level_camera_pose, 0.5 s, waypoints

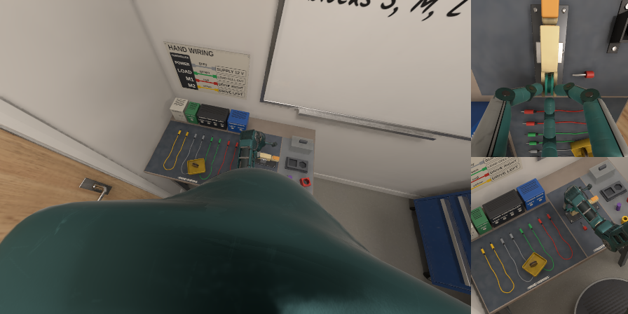R 105 800 403, 0 100 -1, -68 0 -73, 20, tips 0 -22 152, 16 9 151, -12 7 149. Camera 883, 0 91 42, 100 0 0
R526700351500600499432500427020t500500500i500500500m500500500

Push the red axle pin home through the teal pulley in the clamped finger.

R526697350500600499431500428027t500499500i504502502m495503502
